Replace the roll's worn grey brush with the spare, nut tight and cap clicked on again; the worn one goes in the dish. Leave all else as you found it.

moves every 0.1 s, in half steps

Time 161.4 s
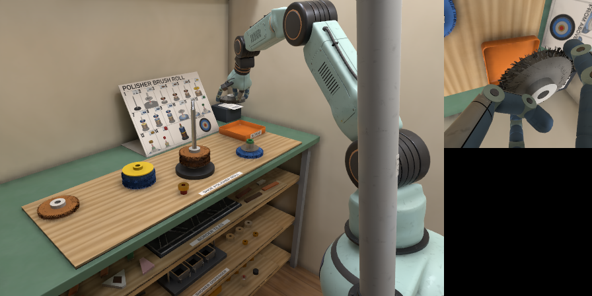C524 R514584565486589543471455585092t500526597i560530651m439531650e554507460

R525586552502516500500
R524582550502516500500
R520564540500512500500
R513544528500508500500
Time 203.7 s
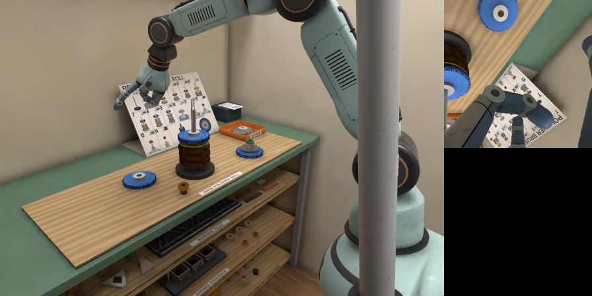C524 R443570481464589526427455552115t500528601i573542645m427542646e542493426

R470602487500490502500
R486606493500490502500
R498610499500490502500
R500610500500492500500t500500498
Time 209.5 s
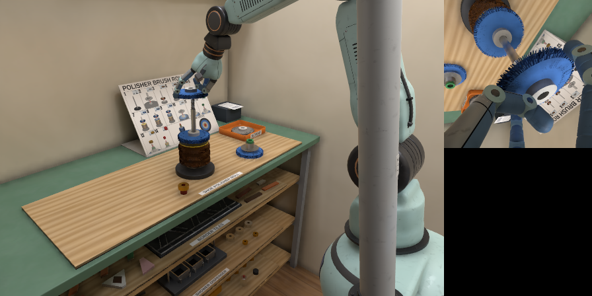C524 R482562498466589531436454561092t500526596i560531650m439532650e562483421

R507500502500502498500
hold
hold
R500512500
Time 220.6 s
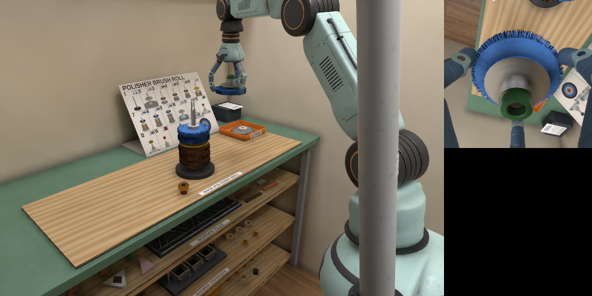C524 R506560525500600501439500579100t500441647i550529646m450528647e551501451

R416478440500486500500
R413492439498486500500i469481495m531484495
R411498437498488500500
R414502440500488500500
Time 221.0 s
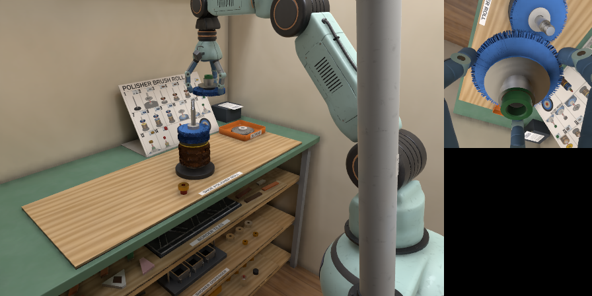C524 R487558511500600500431500573100t500441647i551529646m451528647e544501446

R426502448500488500500
R446502462499492502500
R468502477499496502500
R487500491
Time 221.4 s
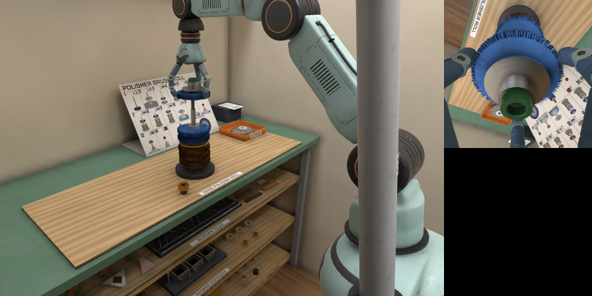C524 R477559504500600500428500569100t500441647i551528646m451528647e539503444

hold
hold
hold
R500510500
R500520502
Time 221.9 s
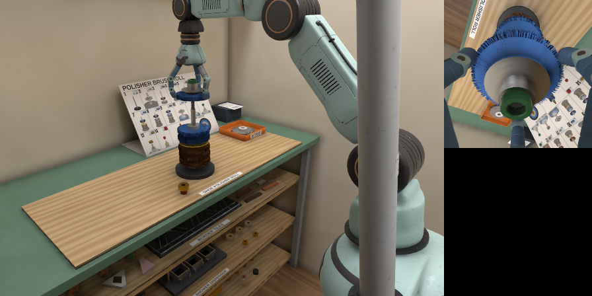C524 R477560503500600500428500569100t500441647i551528646m451528647e539503443

R499526502
R500528500
R500530500
R500528500
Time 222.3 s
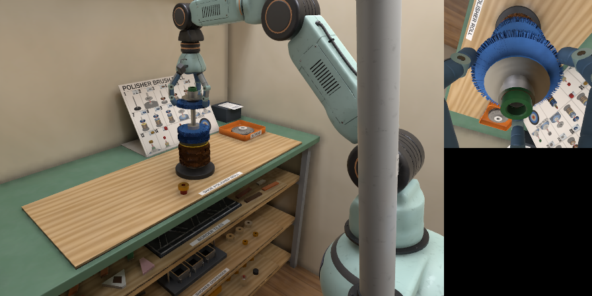C524 R477566504500600500428500569100t500441647i551528646m451528647e539503444

R500528500
R501528498
R501528498
R500528500
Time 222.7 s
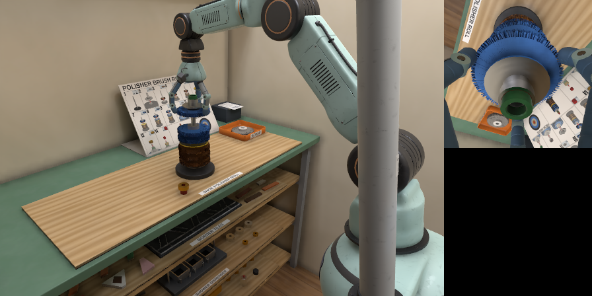C524 R477573504500600500428500569100t500441647i551529646m451528647e539503444

R500528500
R500528500
R502528500
R500526500
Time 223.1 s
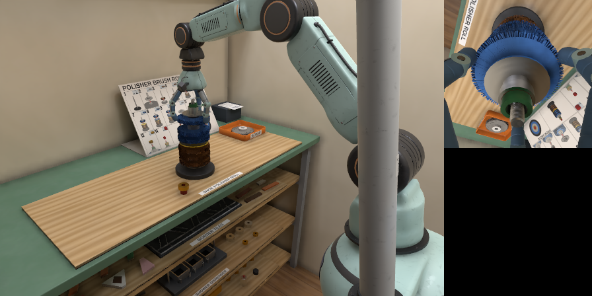C524 R477580504500600500428500569100t500441647i551529646m451528647e538504444

R500522500
R500520500
R502512500
hold
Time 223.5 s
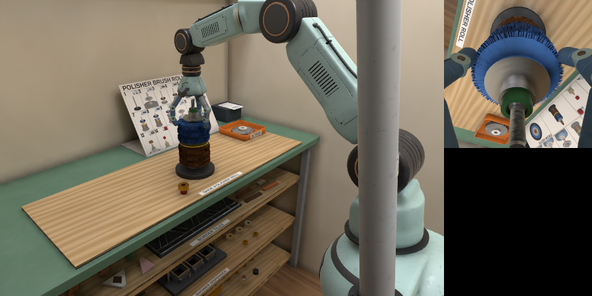C524 R477583504500600500428500569100t500441647i551529646m451528647e538504445

hold
R500502500t500518499i476486497m523488497
Rt500506500i492495500m508496500
Rt500499500i501501500m499501500
Rt500497500i502501500m497501500
Rt500495500i504502500m496502500
Rt500491500i507504500m492505500
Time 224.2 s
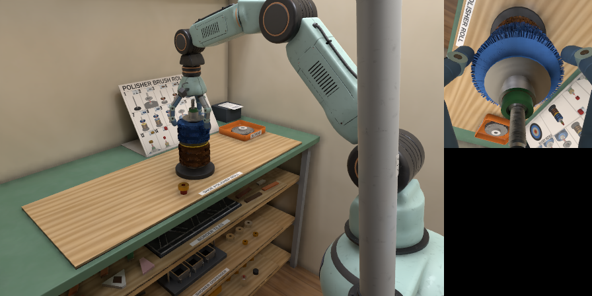C524 R477584504500600500428500569109t500436647i555531646m447530647e538504445

Rt500494500i506504500m494504500
Rt500498500i502502500
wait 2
R500496500
R500478500
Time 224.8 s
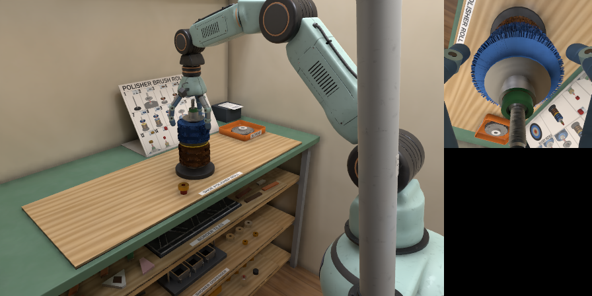C524 R477584504500600500428500569118t500432647i559534646m442533647e538504445

R500456500
R500428500
R500410500
R500410498
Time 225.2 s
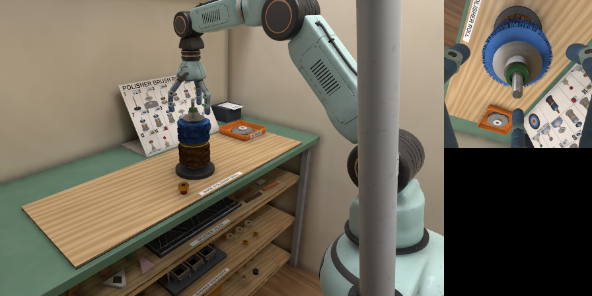C524 R477569504500600500428500569118t500432647i559534646m442533647e539503443

R498424492500496498500
R493446473500486498500
R489466447500476500500
R487486419500464500500
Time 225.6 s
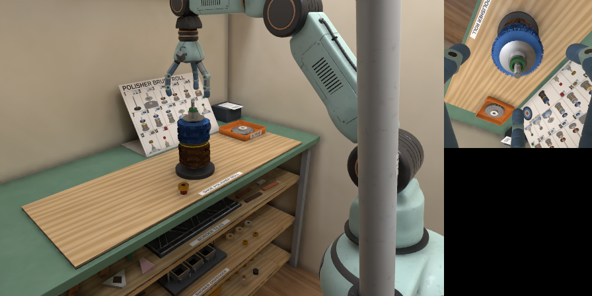C524 R476557498500600500421500562118t500432647i559534646m442533647e540500440

R484502401500454500500
R484520399500446500500
R484534407498442499500
R487554421498440499500
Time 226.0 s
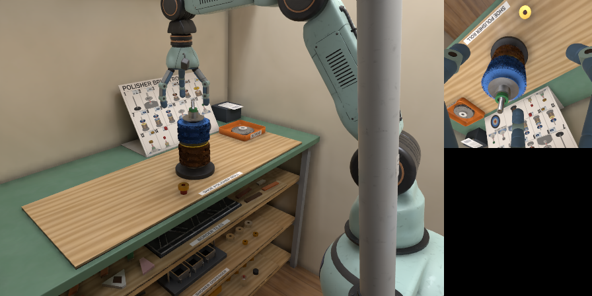C524 R473560477500600501404500527118t500432647i559534646m442533647e545492429

R489572437498440500500
R494586456498442500500
R495598472498444500500
R499606486498448500500
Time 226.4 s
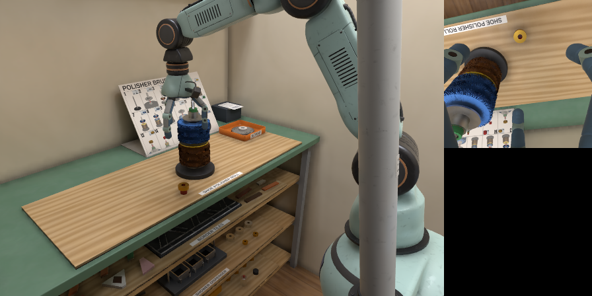C524 R471579466500600500401500483118t500432647i559534646m442533647e544492426

R501606494500450500500
R502606500500452500500
R500598500500456500500
R500580500500466502500
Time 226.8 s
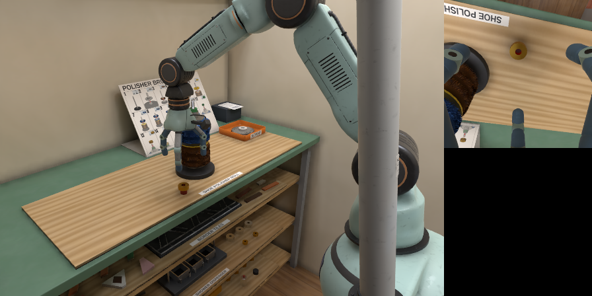C524 R471599466501600500412501453118t500432647i559534646m442533647e537497430

R500552500500478502500
R500526500500488500500
hold
hold
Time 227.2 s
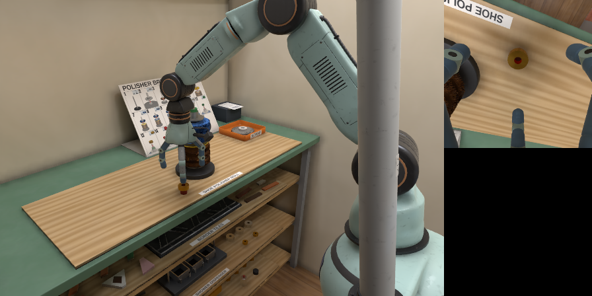C524 R471609466500600500420500440118t500432647i559534646m442533647e535499431

hold
R500518500t500514500i489494500m509494500
R500538500m510494500
R500554500i489494500m510495500
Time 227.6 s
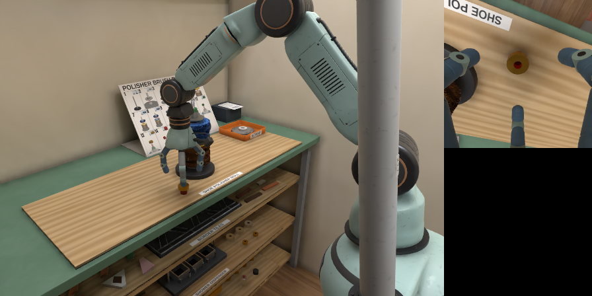C524 R471614466500600500420500440097t500445647i549529646m450529647e533501432

R500558500i489494500m510495500
R502548500t500502500i489494500m510494500
R502534500t500504500i489494500m510494500
R500518500t500507500i490494500m510494500
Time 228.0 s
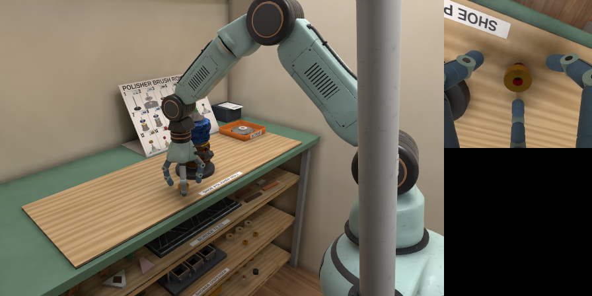C524 R471624466501600500420500440076t500449647i537522646m462522647e529505434

Rt500509500i490494500m511494500
Rt500512500i496497500m509494500
Rt500512500i496497500m505497500
Ri499500500
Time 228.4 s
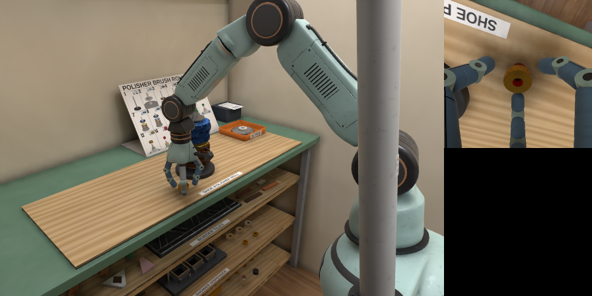C524 R471624466500600500420500440054t500463647i530517646m471517647e529505435

Rt500506499i489494498m510494497
Rt500506500i496498500m505497500
Ri497498500m504498500
Rt500504500i497498501m503499501
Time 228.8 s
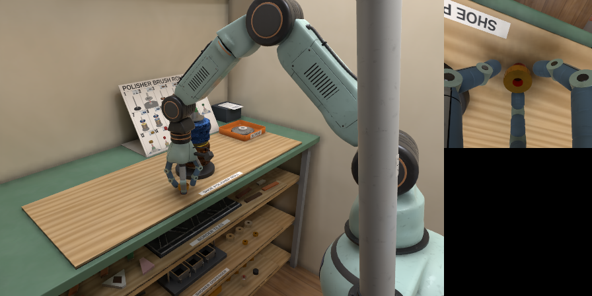C524 R471624466500600500420500440041t500469647i525514646m477513646e529505435

Rt500505500m504498500
Rt500505500i496498500m504498500
Rt500505500i496497500m504497500
Rt500505500i496497500m499500500
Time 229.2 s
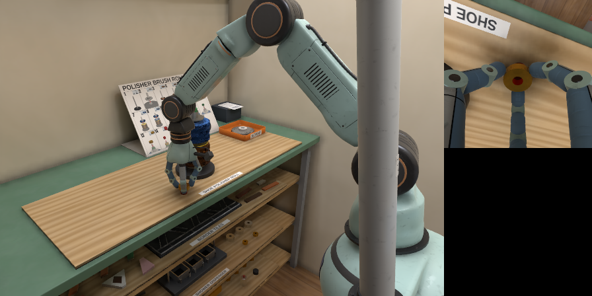C524 R471624466500600500420500440031t500475647i520512647m480511647e529505435

Rt500505500i496497500m499500500
Rt500505498i493496497m509495496
Rt500512494i484491491m518489491
Rt500515492i481489488m521488489
Rt500515493i482489489m519489490
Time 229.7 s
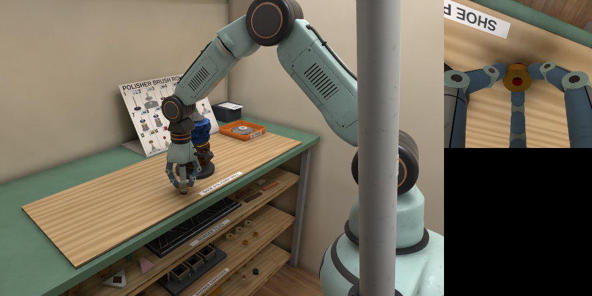C524 R471624466500600500420500440027t500477646i518510646m481511646e529505435

Ri483490490
Rt500514494i483490491
hold
hold
R500482500
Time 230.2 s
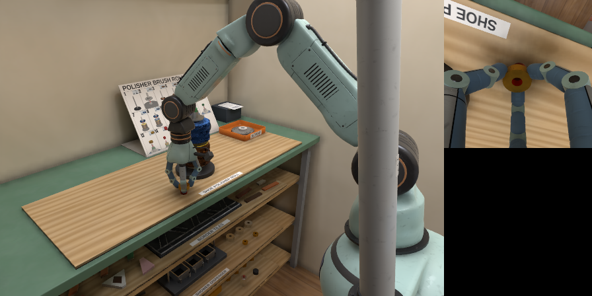C524 R471624466500600500420500440027t500477646i518510646m481511646e529505435

R500462500500498500500
R500434500500490500500
R500410500500480500500t500515493i482489490m520488489
R500394500500468500500t500517492i480488488m522487487
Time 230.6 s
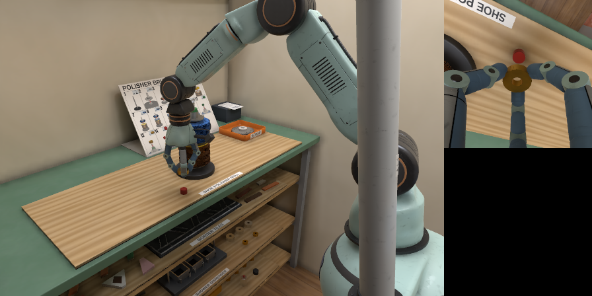C524 R471607466500600500427500432027t500477646i518510646m482511646e534500432

R500392500500460500500t500519491i477487486m524485485
R500390500500458498500t500520490i476486485m525484484
R499390502500458498500
R500390510498456500500
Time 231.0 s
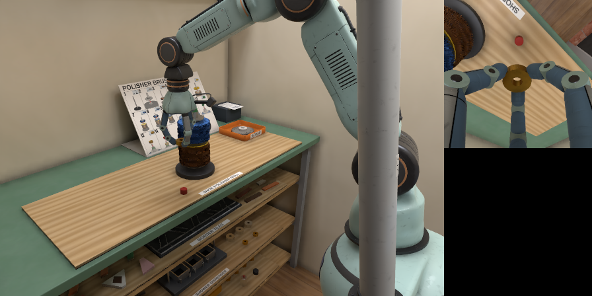C524 R471583466500600500452500412026t500477646i518510646m482511646e542493427

R503394520498452500500
R507400539500446498500
R510414559500442498500
R513438581500442500500
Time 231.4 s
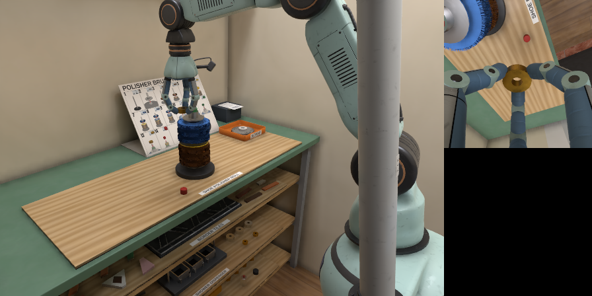C524 R473563476500600500491500400026t500478646i518509646m482511646e545492428

R518462599500446500500
R519482606500450500500
R518498603500456500500
R516502583502466500500
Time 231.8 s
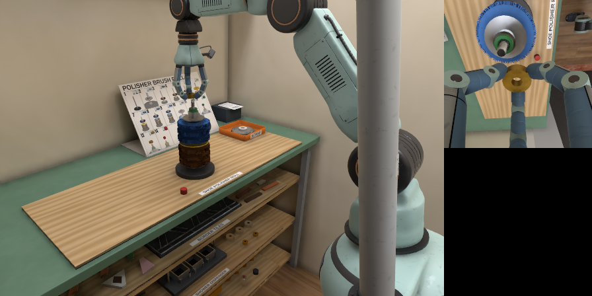C524 R477559498500600499526499403026t500477646i518509646m482511646e541499439

R512504557502478500500
R505502528502488500500
hold
hold
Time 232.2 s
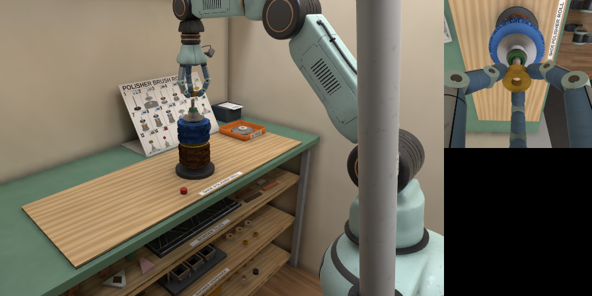C524 R477560503500600500534500406026t500477646i518509646m482511646e540502443

hold
R500508500
R500518500
R500522500i476487485m524483484
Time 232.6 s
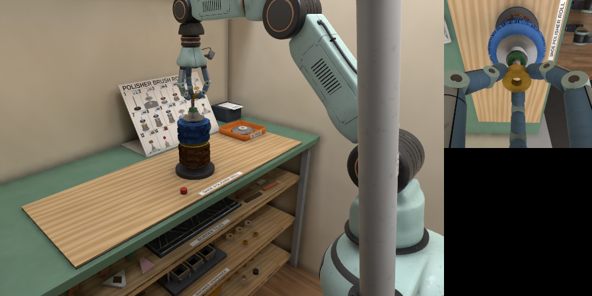C524 R477562503500600500533500406026t500477646i518509646m482511646e540502443

R500520500
R500520500
R500520500
R500518500
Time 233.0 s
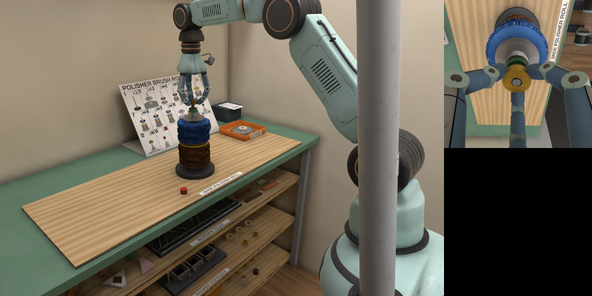C524 R477567503500600500533500406026t500477646i517510645m482510646e540502443

R500516498
R500510498
R500504500
hold
hold
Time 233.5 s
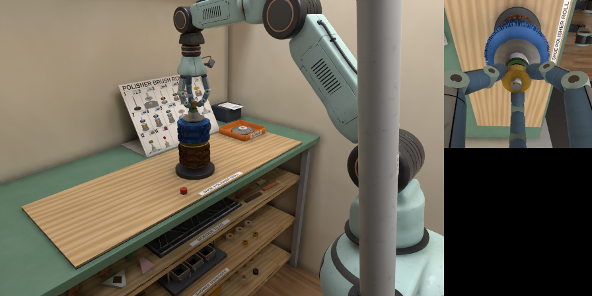C524 R477568503500600501533501406026t500477646i517509645m482510646e540502443

R500502498500540500500
R500502498500582500500
R498502499500604500500
R498502499500610500500
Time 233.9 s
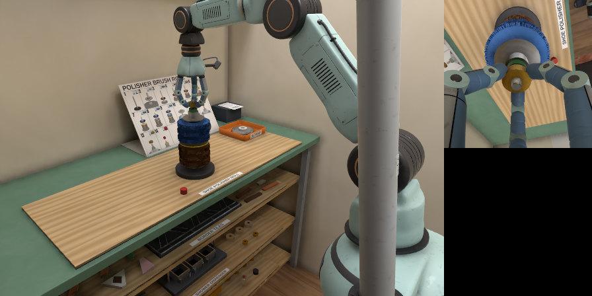C524 R477568503500600501485501401026t500477646i518509645m482510646e540502443

R498502500500614500500
R498502500500614500500
R498502500500612500500
R498502500500614500500t500521490i477488486m523482484
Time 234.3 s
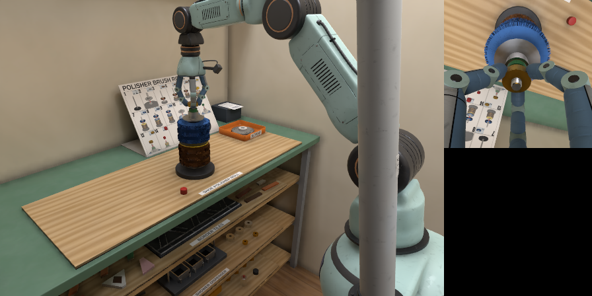C524 R477568503500600501416500446026t500477646i518509645m482510646e539502443

R498502500498614500500
R499502502500612500500
R499502502500614500500
R499502502500614500500
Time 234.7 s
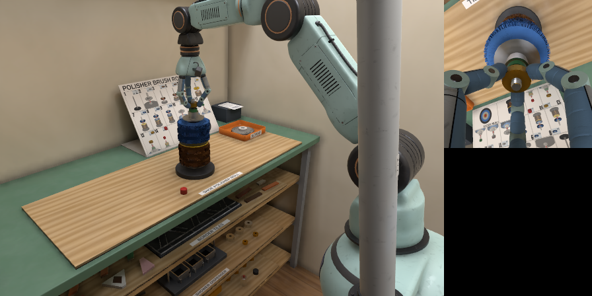C524 R477568503500600500404500528026t500477646i517509645m481510646e539503443

R500502502500614502500
R500502502500614502500
R500502502500614500500
R500502502500614500500
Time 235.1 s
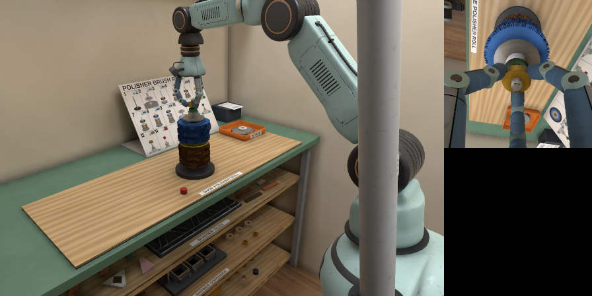C524 R477568504500600500448500585026t500477646i517509645m481510646e539503444

R502502501502614500500
R502502501502614500500
R502502500500614502500
R502502500500614502500
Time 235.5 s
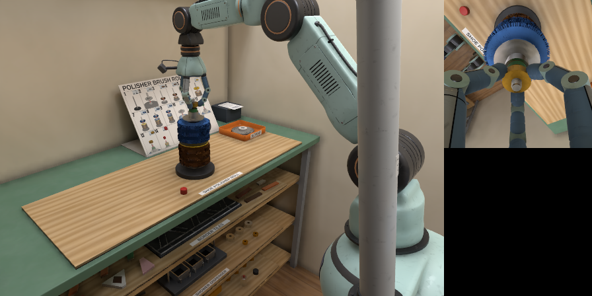C524 R477569504500600500540500592026t500477646i517509645m482510646e539503444

R502502500502614500500
R502502500502612500500
R502502500502614500500
R501502498500614500500
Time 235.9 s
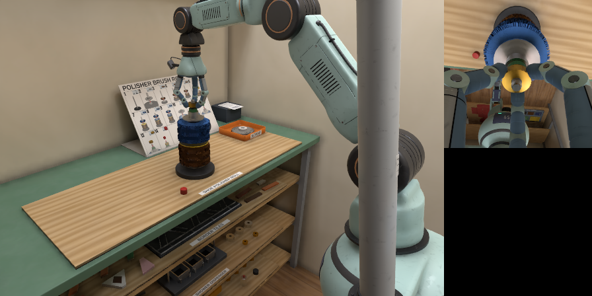C524 R477569504500600500595500531026t500477646i517509645m482510646e539503443

R501502498500606500500
R501502498502594500500
R500502498502558500500
R500502500500520500500
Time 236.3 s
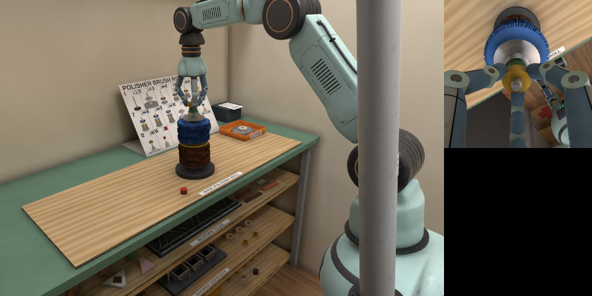C524 R477569504500600500594500467026t500477646i518509645m482510646e539502443

hold
hold
R500502500500496500500t500511495i488493494m512490493
R500502500500484500500t500499500i499500500m501500500
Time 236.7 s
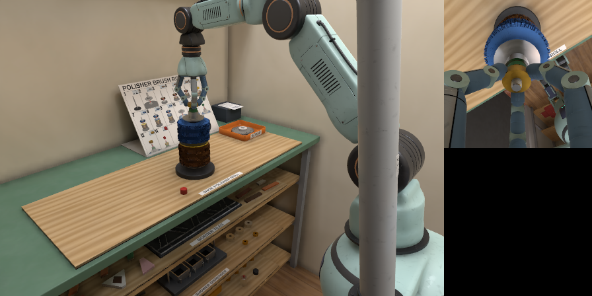C524 R477569504500600500594500466026t500477646i518509645m481510646e539502443

R500502500500450498500t500498500i502501500m498501500
R500502498500416498500t500497500i503502500m497502500
R500502498500396500500t500498500
R500498500500388502500
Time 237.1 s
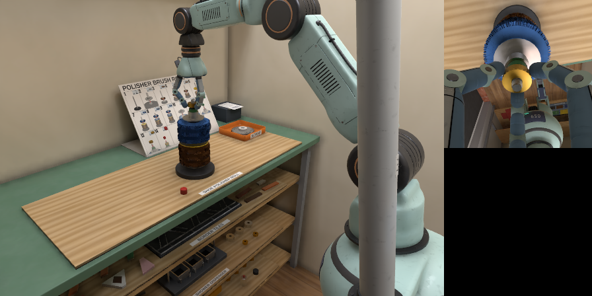C524 R477569503500600500598500520034t500473646i521512646m478512646e539502443

R500498500500388500500t500501500i501499500
R500498500500388500500t500501500
R498500500498386500500
R500500500498388500500
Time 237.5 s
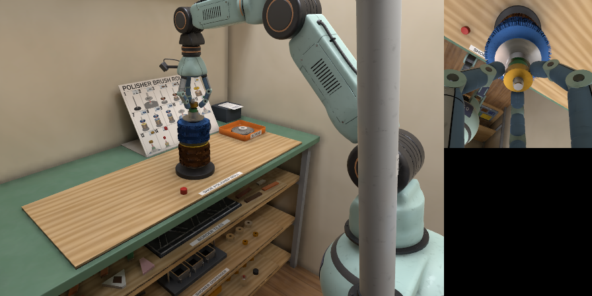C524 R477569503500600500550500586035t500474646i522512646m478512646e539502443

R500500500500386500500
R500498500500386500500
R500498500500386498500i499500499
R500500500500386498500
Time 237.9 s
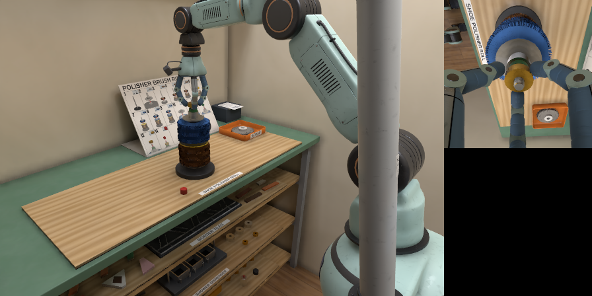C524 R477568503500600500468500595035t500474646i522512646m478512646e539503443

R500500500500386500500
R500498500498386500500i499499500
R500498500498388500500
R498500500500386500500
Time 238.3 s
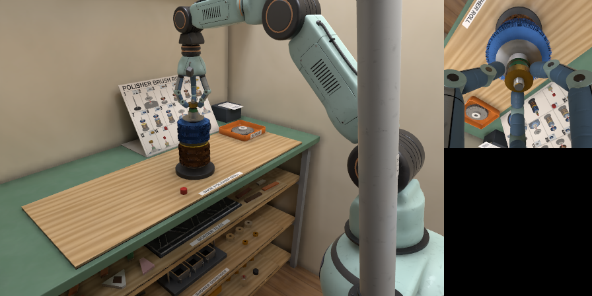C524 R477568503500600500408500539034t500474646i522512646m478512646e539503443

R500500500500386500500
R500500500500386500500
R500500500500388500500
R500500500500386500500i502501500m499501500
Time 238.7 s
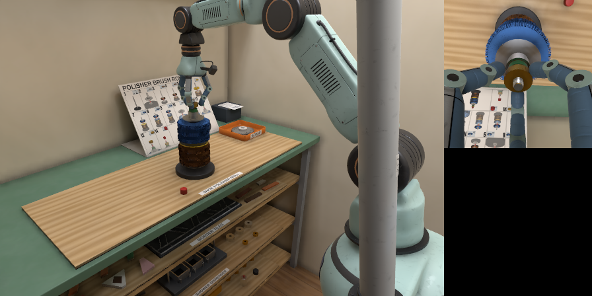C524 R477568503500600500410500456034t500474646i521511646m478512646e539502443

R500498500500386498500
R500498500500388498500
R498500500500388500500t500499500i501501500m499501500
R500500500498388500500
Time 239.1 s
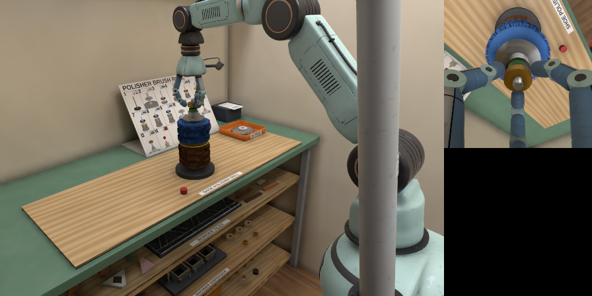C524 R477568504500600500473500404037t500474646i523512646m477513646e539503443

R500500500500392500500t500498500i501501500
R500500500500406500500
R500498498500442500500i501501500
R500500500500478500500i500501500
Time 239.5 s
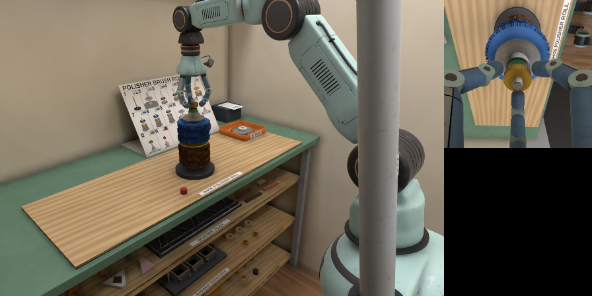C524 R477568503500600500538500407039t500472646i524513646m476514646e539503443

Ri500501500
hold
Rt500504500i497498500m504498500
hold
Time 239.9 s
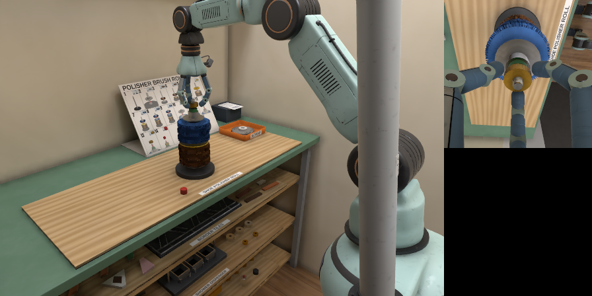C524 R477568504500600500539500408036t500474646i523513646m478513646e539503443

Rt500504500m504498500
Rt500504500i497498500m504498500
Rt500504500i497498501m500500501
Rt500499500m499500500
Rt500504498i496498498m507496497
Rt500508497i491495495m512493494
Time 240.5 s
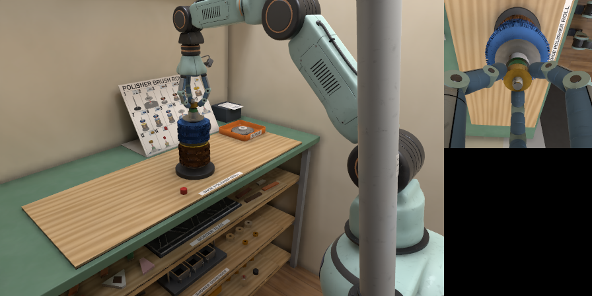C524 R477568504500600500539500408030t500477646i520511647m480512647e539503443

R500500500500506500500t500509497i490494495m513493494
R500500500500542500500
R500498500500580500500i490495495
R500498500500600500500m511493495
